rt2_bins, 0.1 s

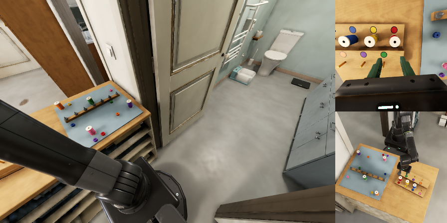R 531 231 116, 0 0 -100, -5 -100 0, 46. Base. Head -45 48. Camera -113 -55 576, 47 -47 -74, -71 -71 0

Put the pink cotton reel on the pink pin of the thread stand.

0 122 114 127 128 128 128 148 128 128 128 128 128
